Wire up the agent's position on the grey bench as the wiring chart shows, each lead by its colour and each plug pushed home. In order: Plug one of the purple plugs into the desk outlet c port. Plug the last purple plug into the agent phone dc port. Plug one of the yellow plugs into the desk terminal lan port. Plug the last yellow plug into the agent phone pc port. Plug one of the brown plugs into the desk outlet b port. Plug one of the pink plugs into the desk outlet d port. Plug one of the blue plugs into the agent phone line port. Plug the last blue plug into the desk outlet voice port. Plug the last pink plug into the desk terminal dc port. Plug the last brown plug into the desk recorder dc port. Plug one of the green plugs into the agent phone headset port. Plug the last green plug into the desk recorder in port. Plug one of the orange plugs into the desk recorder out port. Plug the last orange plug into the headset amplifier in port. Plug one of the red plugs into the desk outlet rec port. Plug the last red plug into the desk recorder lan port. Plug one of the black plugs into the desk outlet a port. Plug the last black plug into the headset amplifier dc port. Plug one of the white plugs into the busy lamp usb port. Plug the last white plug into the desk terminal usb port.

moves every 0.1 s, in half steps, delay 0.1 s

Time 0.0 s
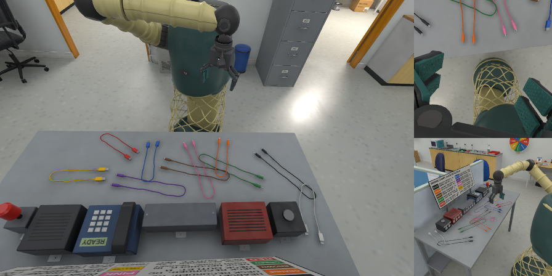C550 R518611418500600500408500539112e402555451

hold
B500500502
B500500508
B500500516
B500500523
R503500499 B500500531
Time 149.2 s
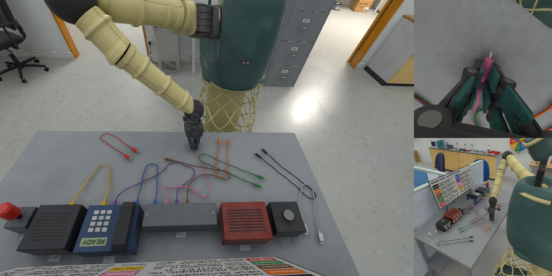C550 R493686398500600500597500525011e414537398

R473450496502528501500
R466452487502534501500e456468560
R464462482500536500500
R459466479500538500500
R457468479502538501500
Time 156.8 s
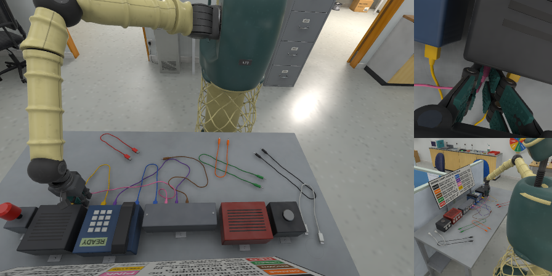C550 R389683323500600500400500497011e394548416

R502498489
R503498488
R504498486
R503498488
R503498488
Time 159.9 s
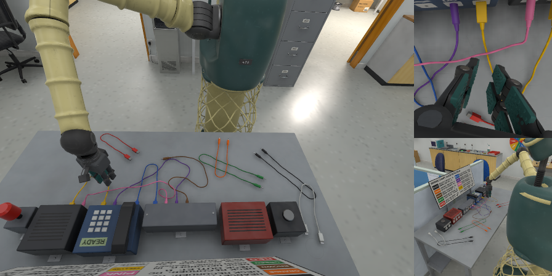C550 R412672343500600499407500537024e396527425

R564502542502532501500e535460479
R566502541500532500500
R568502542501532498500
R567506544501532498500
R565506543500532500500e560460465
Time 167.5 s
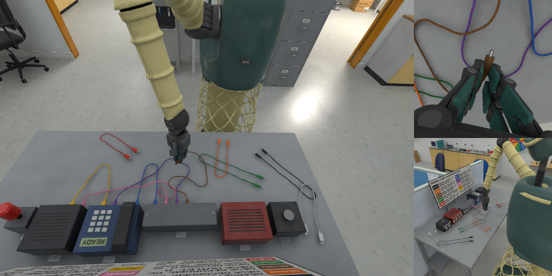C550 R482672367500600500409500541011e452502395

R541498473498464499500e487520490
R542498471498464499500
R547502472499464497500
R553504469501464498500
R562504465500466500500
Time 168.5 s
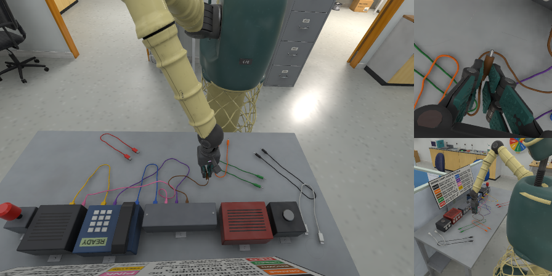C550 R512674350500600501401500487011e461514383

R579508472498502499500
R576508473e555522474
R573508473498504499500
R572512472e551526476
R571520470498506499500
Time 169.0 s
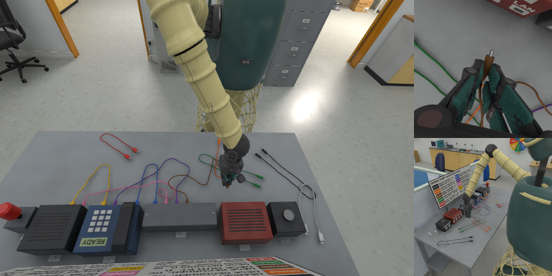C550 R533677343500600500401500489011e476520376

R566526467500512500500
R556526463500512500500
R541522461498510499500
R521512464e505530487
R507502469
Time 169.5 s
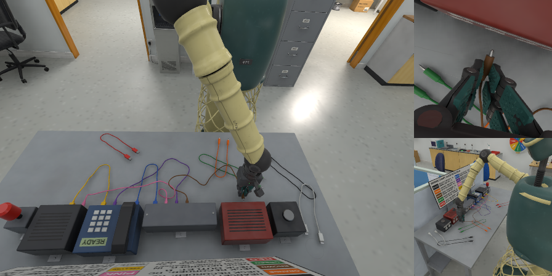C550 R548683333500600500400500497011e486530370

R499500481
R501500494
R502498501500500500500
hold
hold
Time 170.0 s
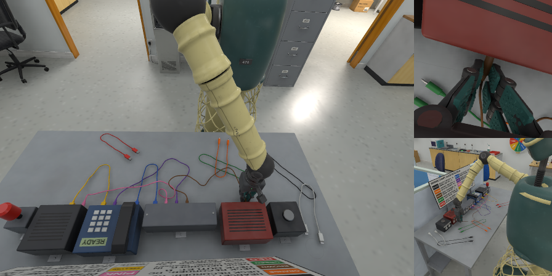C550 R548683329500600500400500497011e485531370

hold
R498500499
R497502498
R495502497
R498502496
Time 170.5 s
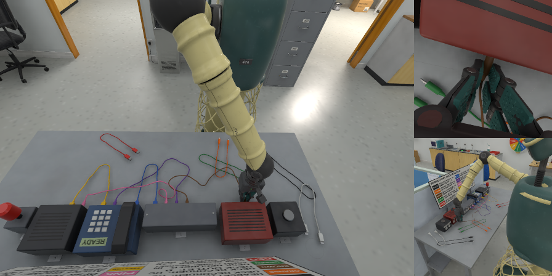C550 R548683329500600500400500497011e485531370

R499504495
R499504495
R498504492
R499502490
R498502492
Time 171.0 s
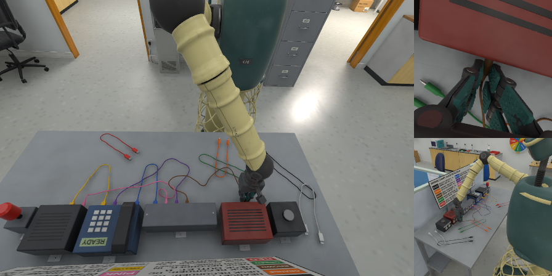C550 R548683328500600500400500497011e485532369

hold
hold
hold
hold
R498502492
R498502487
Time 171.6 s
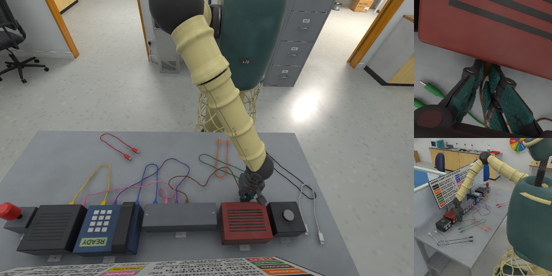C550 R548683328500600500400500497011e485532369

hold
R499502486
R499502486
R499502486
R499502486
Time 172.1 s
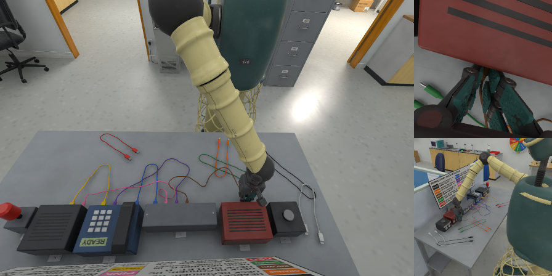C550 R548683327500600501400500497011e484533369

R498502483
hold
hold
hold
R498502492
R498502496497500501514
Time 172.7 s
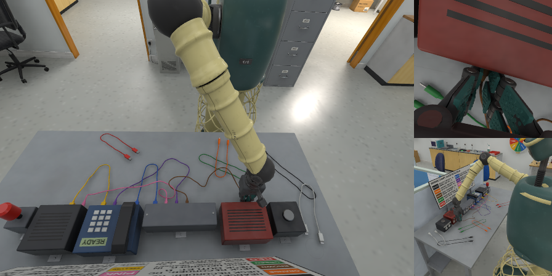C550 R548683327500600501400500497011e484533369

R499502497497500501512
R500500500
hold
hold
hold
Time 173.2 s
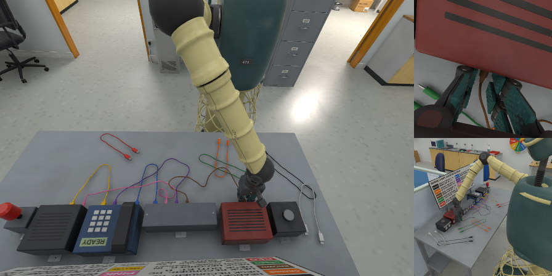C550 R548683326500600500400500497023e485532369

hold
R501484505
R503468511500498500500
R509464517500486500500
R515472522500474500504e484486507
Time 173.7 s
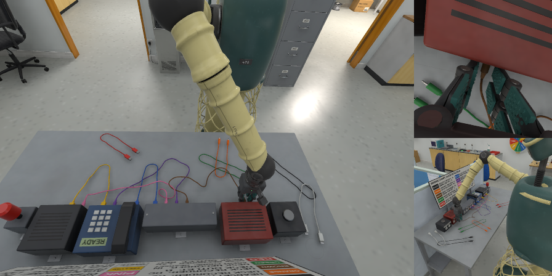C550 R548679328500600500400500495023e484528371

R516482523500466500500
R516490521500464500500
R519492523502462501500
R521494524502462501500
R520496521500462500500e494506499
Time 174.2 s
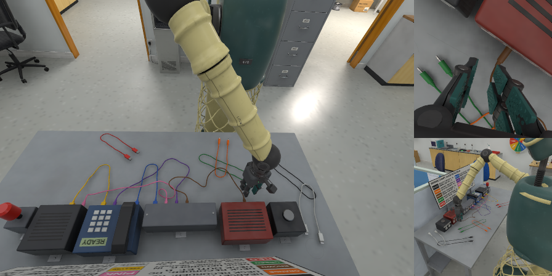C550 R553675334500600500407500463027e483527371

R520498521500462500500
R517500522501464498500
R520502521501462498500
R522506522500462500500
R520508521500464500500e506512494
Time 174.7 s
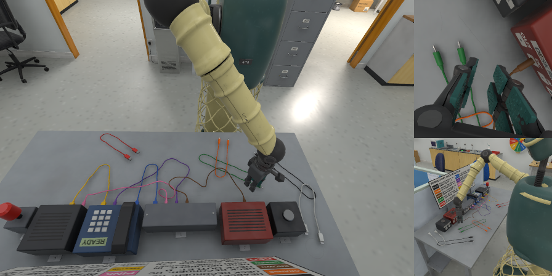C550 R558675340500600500426500432027e483529371

R522510522500462500500
R520512521500464500500
R518514520500468500500e507518492
R515518514500474500500
R508526507500484500500
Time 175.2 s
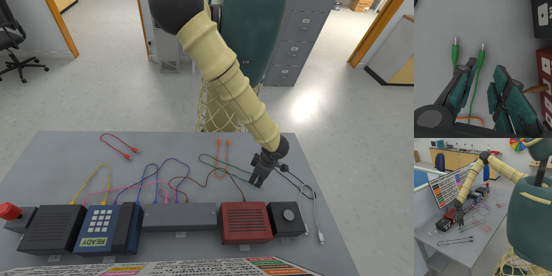C550 R563678345500600500452500412027e485533369

R502528504
R499516502
hold
hold
R500500500
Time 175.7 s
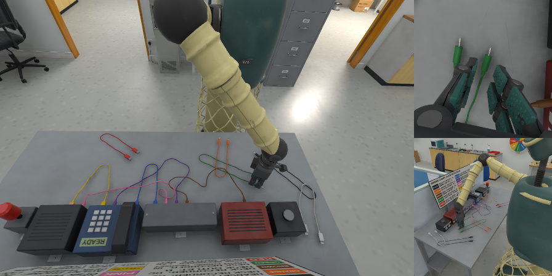C550 R564683346500600500456500410027e487535368

R500502500
R500508500
R500514500500498500500
R500524500
R498530499500498500500e502524492
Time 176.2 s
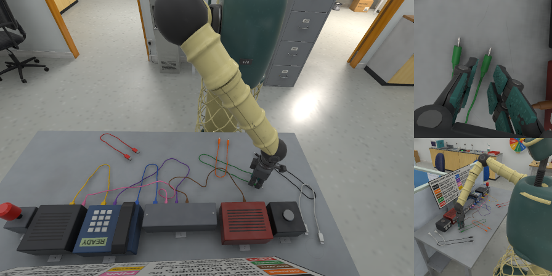C550 R563685346500600500457500410027e488537367

R498526499
R498516499
R500506500
hold
hold
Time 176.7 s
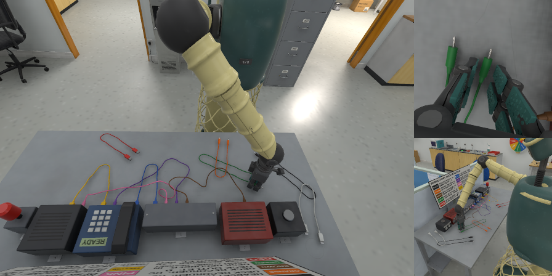C550 R563689346500600500457500410027e488540366

R500504500500500500490
R500504500500500500490
R500504500500500500481
hold
hold
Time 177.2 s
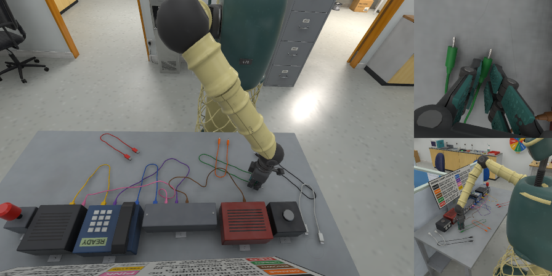C550 R563689346500600500457500410012e488540366

hold
hold
hold
R500488496
R502472489
R499456481500502500500
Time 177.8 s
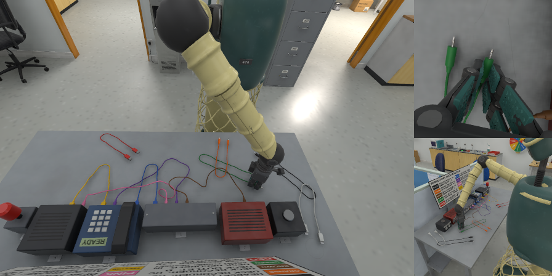C550 R563687345500600500458500409011e487538367

R495448474500506500500e472480509
R484450463500510500500
R474460457500512500500
R462470462500512500500
R449478472500510500500
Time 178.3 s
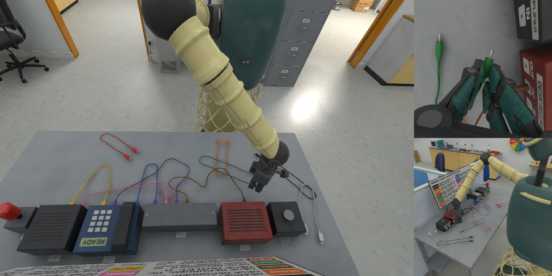C550 R557675335500600500450500414011e478533369

R438488483500508500500e447494511
R433496488500508500500
R431498492500506500500
R434496494502506501500e449496516
R437494493501508503500
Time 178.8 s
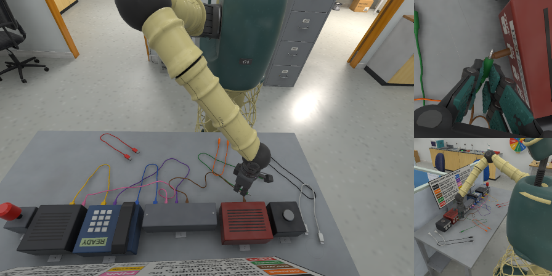C550 R540673332501600500444500417011e464531373

R434496494499508502500
R433498496500508500500e448496518
R432498497500510500500
R429496498500512500500
R434494498500512500500e450494522
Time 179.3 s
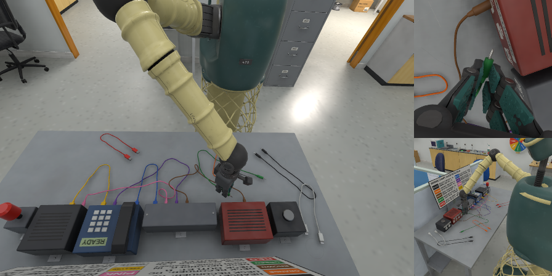C550 R521672330501600500436500423011e451529378

R437496498502514501500
R438498499501516503500
R437500500499516502500e459498522
R434500501500516500500
R433500503500516500500
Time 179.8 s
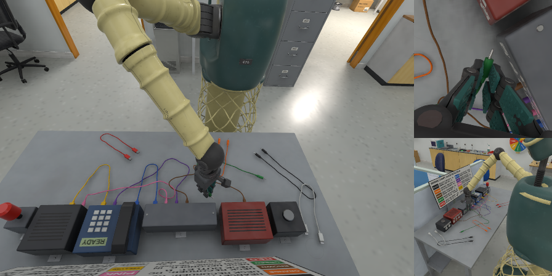C550 R503672330500600500426500433011e438529385

R433500503500518500500
R437498505502518501500e460498525
R439496506501518503500
R435496504499520502500
R433498503500520500500e457500530
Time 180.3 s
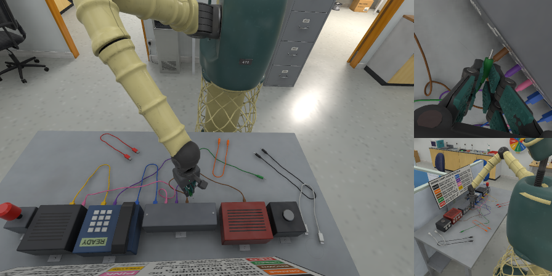C550 R485672331500600500415500447011e428527392

R433498503500520500500
R431500504500520500500
R433500503500520500500e463502527
R435500504501520503500
R434498501501522503500e468504527
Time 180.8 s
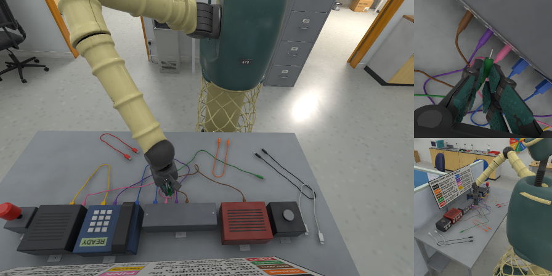C550 R467672332500600500407500464011e417528399

R437498498500522500500
R436500499500520500500
R436502499499518502500
R436504499499518502500
R437506498500516500500e468514523
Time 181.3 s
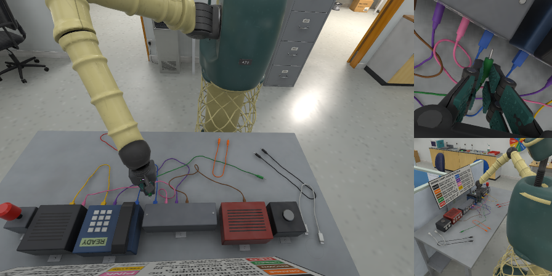C550 R449672331500600500402500482011e409529407

R436508499502514501500
R434512498500514500500
R439516497499514502500e476520518
R449522496499512502500
R466534494499508502500
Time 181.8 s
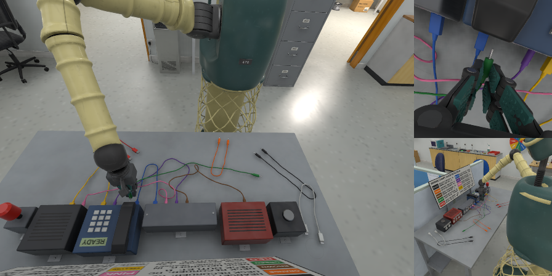C550 R432676330500600500400500495011e402535411

R483544493500504500500
R495532485500502500500
R498512480
R501500487
hold
